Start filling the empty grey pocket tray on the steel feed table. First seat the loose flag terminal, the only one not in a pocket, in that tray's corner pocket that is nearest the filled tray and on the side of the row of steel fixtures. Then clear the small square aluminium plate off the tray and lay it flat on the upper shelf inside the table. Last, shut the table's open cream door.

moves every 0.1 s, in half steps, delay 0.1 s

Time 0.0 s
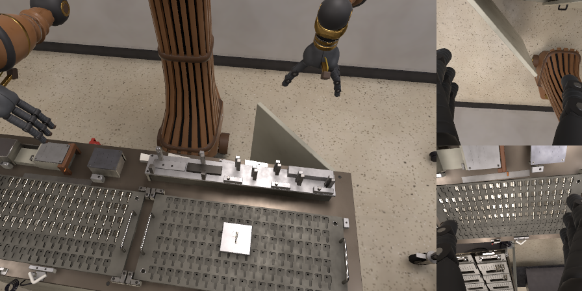C557 R367661366500600500599500485126t500425645i523574647m500574647r477574647e379628447 L565669409500600500401500515126t500576645i523426647m500426647r477426647e595590487

hold
Li500498499r500498499
Li500490495r500490495
Li500486493r500486493
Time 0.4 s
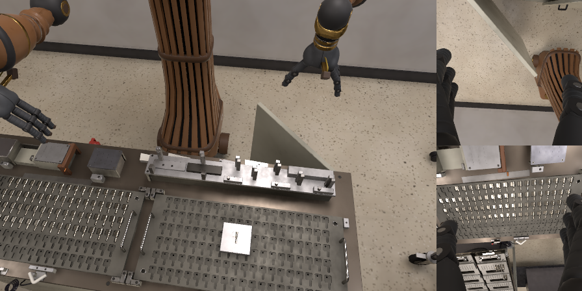C557 R367661366500600500599500485126t500425645i523574647m500574647r477574647e379628447 L565669409500600500401500515126t500576645i523425646m500426647r477425646e595590487

Li500480489r500480489
Li500485491r500485491
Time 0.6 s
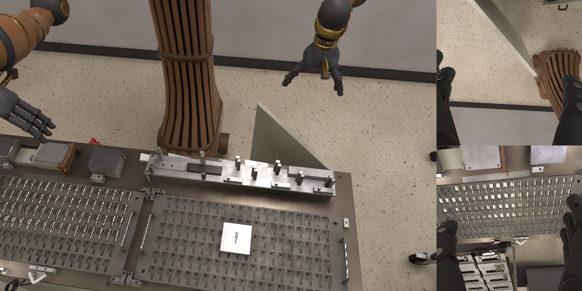C557 R367661366500600500599500485126t500425645i523574647m500574647r477574647e379628447 L565669409500600500401500515126t500576645i523415642m500426647r477415642e595590487

Li500487491r500487491
Li500491493r500491493
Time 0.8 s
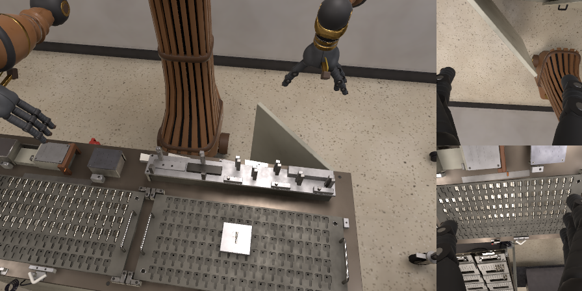C557 R367661366500600500599500485126t500425645i523574647m500574647r477574647e379628447 L565669409500600500401500515126t500576645i523404634m500426647r477404634e595590487

hold
Lt500499500m500501500
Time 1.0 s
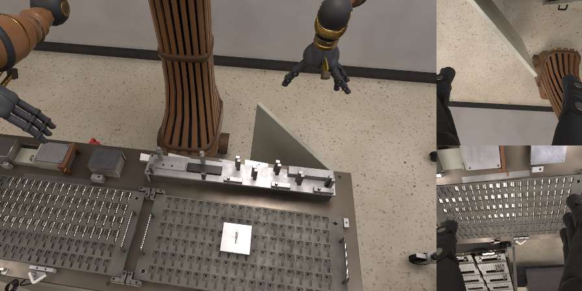C557 R367661366500600500599500485126t500425645i523574647m500574647r477574647e379628447 L565669409500600500401500515126t500576645i523399630m500426647r477399630e595590487

R500482493497500501500 Lt500491500m500509500
R498458483490500501500 Lt500488500m500512500
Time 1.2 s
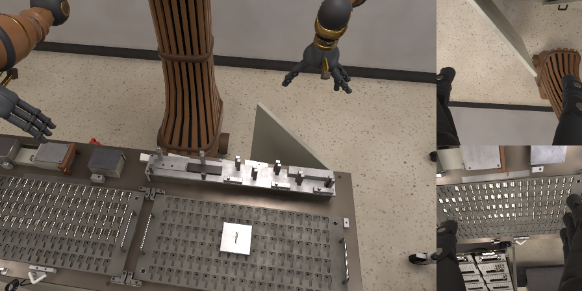C557 R367661366500600500599500485126t500425645i523574647m500574647r477574647e379628447 L565669409500600500401500515126t500575645i523398630m500427647r477398630e595590487

R499438474486500501500 Lt500489500m500511500
R500432472486500501500 Lt500491499m500511499
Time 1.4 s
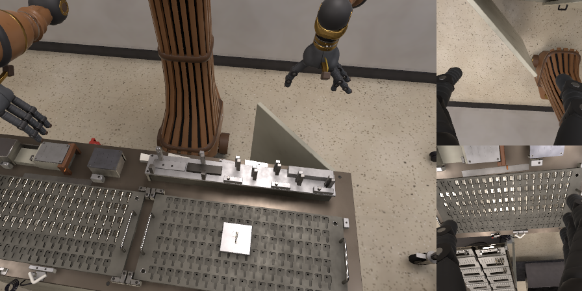C557 R367653363499600494599500485126t500425645i523574647m500574647r477574647e379625446 L565670409500600500401500515110t500565645i523398630m500438647r477398630e594591487

R500428472485498503500 L499498502t500493500m500511500
R499426474485498503500 Lt500494500m500511500
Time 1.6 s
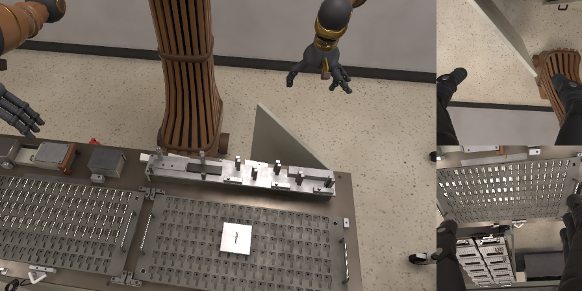C557 R367646359499599488599500486126t500425645i523574647m500574647r477574647e379622444 L565670409500600500401500515099t500561645i523398630m500444647r477398630e595591487

R498422476483500502500 Lt500494500m500512500
R498420476483500502500 Lt500493500m500512496
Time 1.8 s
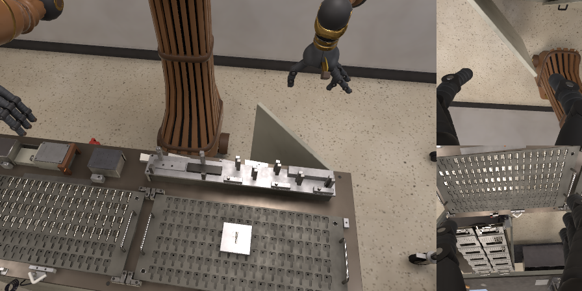C557 R367637356498598482599500486126t500425645i523574647m500574647r477574647e379619442 L565669409500600500401500515089t500558646i523398630m500451647r477398630e595591487

R499422478485500503500 Lt500492499m500512491
R499422481485500503500 Lt500491500m500513485
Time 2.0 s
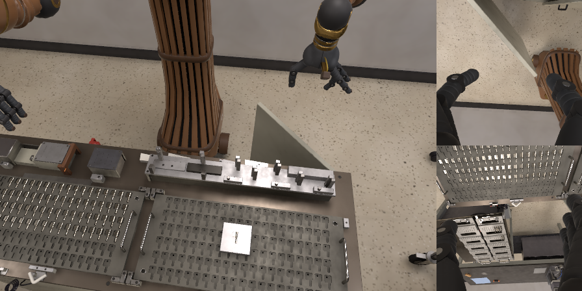C557 R366629354497597476599500486126t500425645i523574647m500574647r477574647e379616440 L565669409500600500401500515077t500554645i523398630m500460643r477398630e595591487

R500428484485500503500 Lt500491499m500511488
R501432487486500501500 Lt500491495m500510492
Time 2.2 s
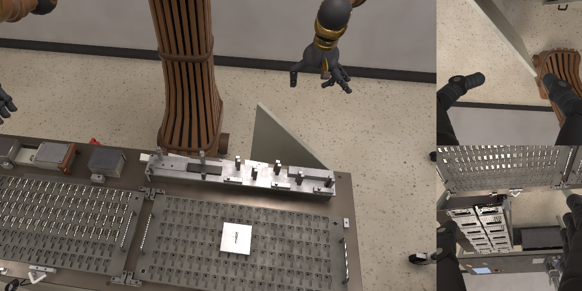C557 R366622352496596472599500486126t500425645i523574647m500574647r477574647e379614440 L565669409500600500401500515066t500550645i523398630m500466635r477398630e595591487

R501450491490500501500 Lt500491492m500510498
R499478497496500500500 Lt500491489m500506499
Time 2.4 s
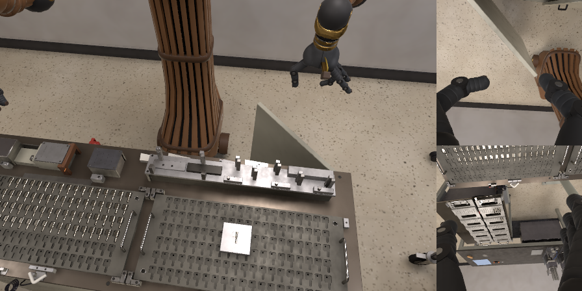C557 R367615350496594467599500486126t500425645i523574647m500574647r477574647e379610438 L565669409500600500401500515052t500543642i523398630m500473631r477398630e595591487

Lt500488487m500505500
Lt500489491m500503500
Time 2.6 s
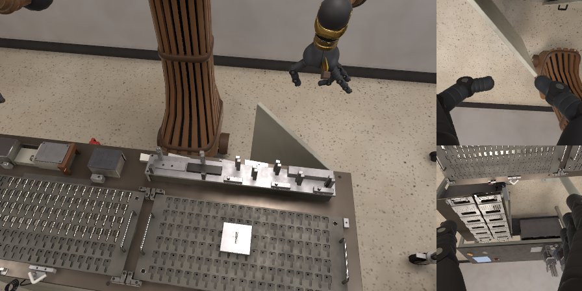C557 R367614350496594466599499486126t500425645i523574647m500574647r477574647e379610438 L565669409500600500401500515042t500536634i523398630m500476631r477398630e595591487

Lt500491495
Lt500493498
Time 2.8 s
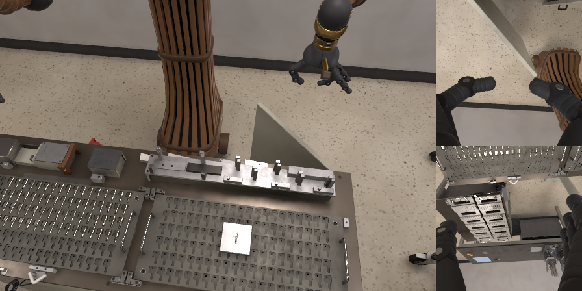C557 R366614350496594467599499486126t500425645i523574647m500574647r477574647e379610438 L565669409500600500401500515034t500530629i523398630m500478631r477398630e595591487

Lt500494500m500501500
L495500497498496503500m500502499
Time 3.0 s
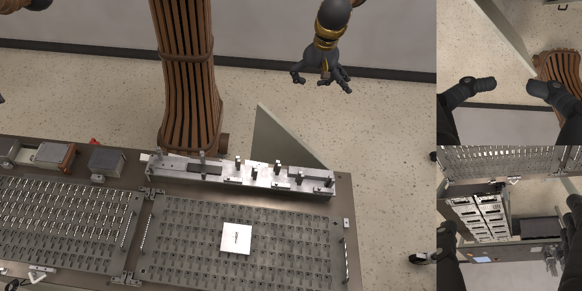C557 R367614350496594467599499486126t500425645i523574647m500574647r477574647e379610438 L565669409500600500401500515031t500527628i523398630m500478631r477398630e595591487

L486500492497492510500t500494499i500501501m500506498r500501501
L477500487495488513500t500499500i500500499m500501500r500500499
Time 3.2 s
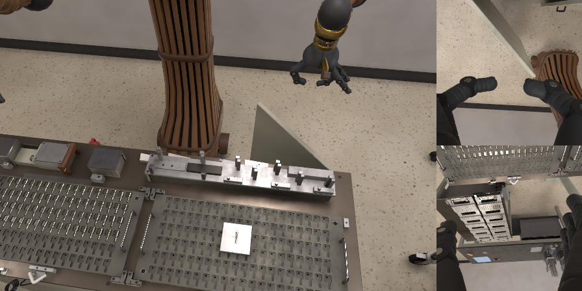C557 R367614350496594467599499486126t500425645i523574647m500574647r477574647e379610438 L563670408497600499401497512026t500524629i523398630m500480630r477398630e594591487

L471502483493484517500t500498499i500501501m500504498r500501501
L462500478492478523500t500500501i500499498m500497501r500499498
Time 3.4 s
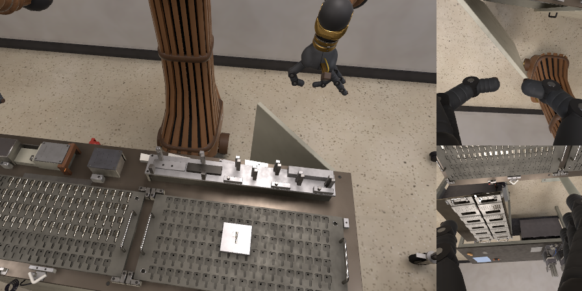C557 R366614350496594467599499486126t500425645i523574647m500574647r477574647e379610438 L561670407493600497401493508024t500523629i523399631m500482630r477399631e594592487

L454496471490474529500i500497497r500497497
L448492466491468536500
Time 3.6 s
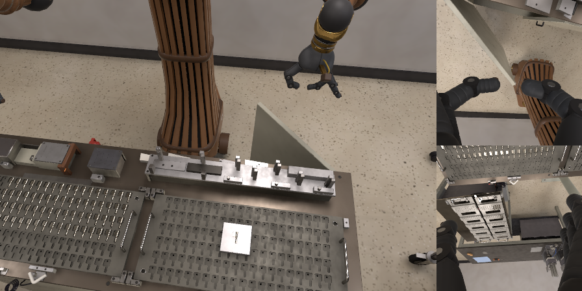C557 R367614350496594467599499486126t500425645i523574647m500574647r477574647e379610438 L555669403481598491402481497025t500523629i523400632m500481630r477400632e594596488

L443486458490464541500i500497498r500497498
L440480452490460545500
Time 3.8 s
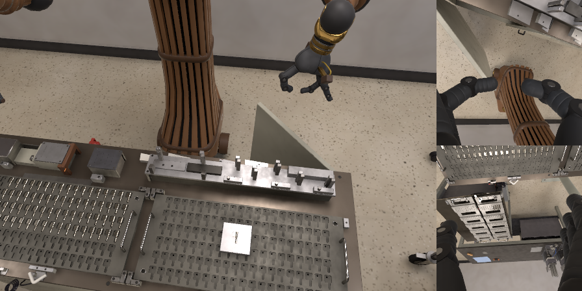C557 R366614350496594467599499486126t500425645i523574647m500574647r477574647e379610438 L549668398468594485407466485026t500523629i523400631m500479630r477400631e593600488

L438470444491456552500i500497497r500497497
L439460437492452558500i500499499r500499499
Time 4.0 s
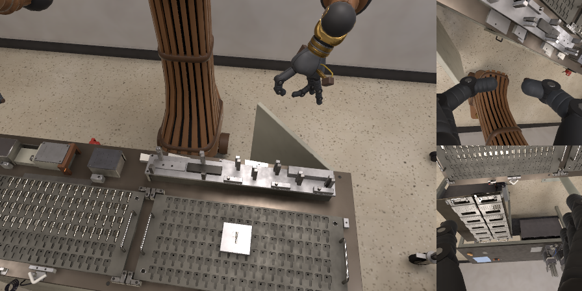C557 R367614350496594467599499486126t500425645i523574647m500574647r477574647e379610438 L542665392454585476419448471026t500523629i523398630m500479630r477398630e592604488

L441450429495448562500i500499499r500499499
L449438424498446568500
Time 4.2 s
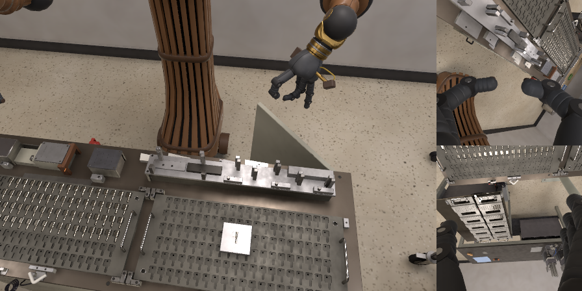C557 R367614350496594467599499486126t500425645i523574647m500574647r477574647e379610438 L536661387445576467434436462026t500523629i523398629m500479630r477398629e591606488

L458428421500444576500
L469422418503444583500
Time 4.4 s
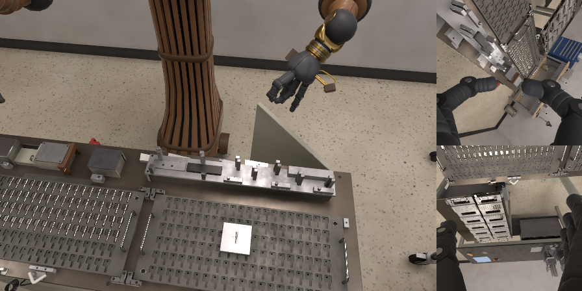C557 R366614350496594467599499486126t500425645i523574647m500574647r477574647e379610438 L531653378434560455462422451026t500523629i523397629m500479631r477397629e589612488

L483418417508444590500
L500414415511444597500
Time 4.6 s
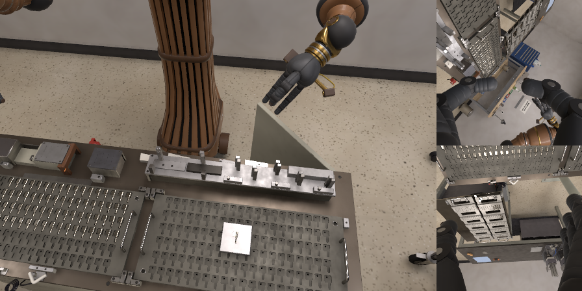C557 R367614350496594467599499486126t500425645i523574647m500574647r477574647e379610438 L527642366429534438510418444026t500523629i523397629m500479631r477397629e585621487

L517416415514446600500
L533424418517450607500
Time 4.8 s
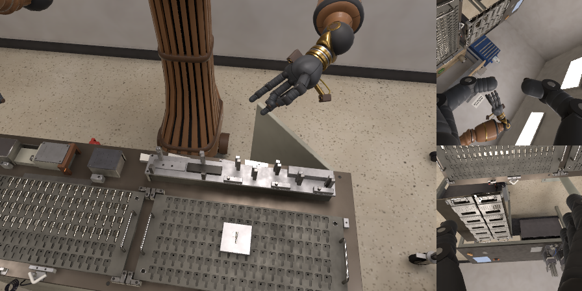C557 R367614350496594467599499486126t500425645i523574647m500574647r477574647e379610438 L529632356434512426550433445026t500523629i523397629m500479631r477397629e581627485

L547438423520454613500
L556456426525456618500
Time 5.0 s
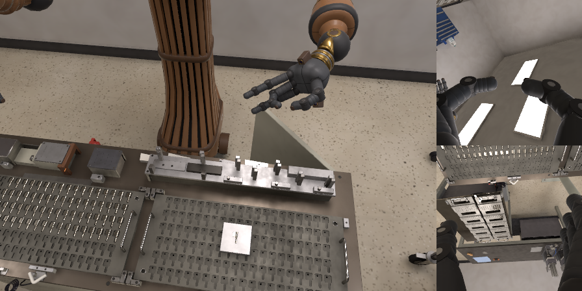C557 R367614350496594467599499486126t500425645i523574647m500574647r477574647e379610438 L534624348447493416581465452026t500523629i523397629m500479631r477397629e575633482

L560476431527460622500
L558498434528466624500
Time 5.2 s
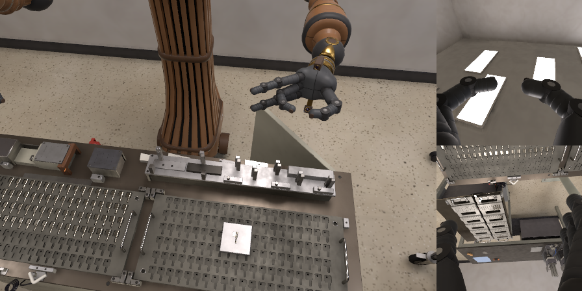C557 R367614350496594467599499486126t500425645i523574647m500574647r477574647e379610438 L542621340466483408593510464026t500523629i523397629m500479631r477397629e569639479

L551524439528468627500
L536546445530472628500
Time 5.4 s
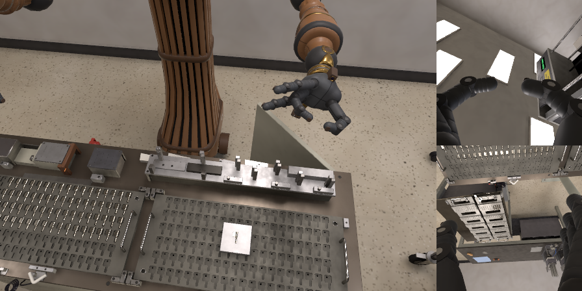C557 R367614350496594466599499486126t500425645i523574647m500574647r477574647e379610438 L548623333486481403580555477026t500523629i523397629m500479631r477397629e562644475

L517562447530476624500
L496566451531478615500
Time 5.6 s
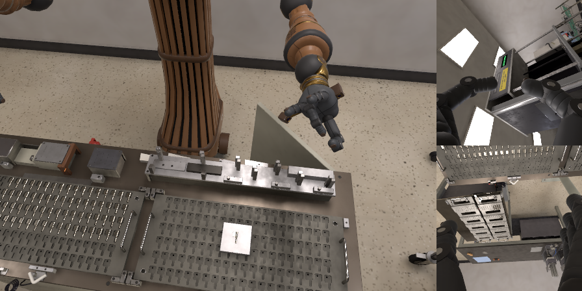C557 R367614350496594466599499486126t500425645i523574647m500574647r477574647e379610438 L550628329498487401556582488026t500523629i523397629m500479631r477397629e558646473

L477562457530478600500
L465548461530480584500
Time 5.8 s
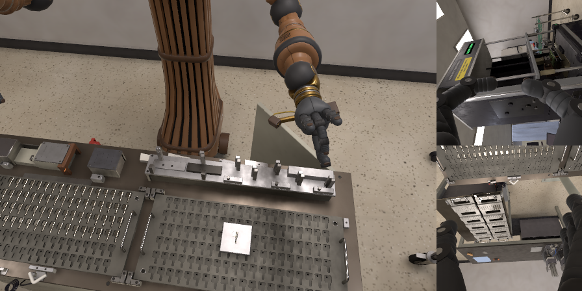C557 R367614350496594466599499486126t500425645i523574647m500574647r477574647e379610438 L549636323509500400518598502026t500523629i523397629m500479631r477397629e550649467

L455532465529482570500
L451518469529484558500
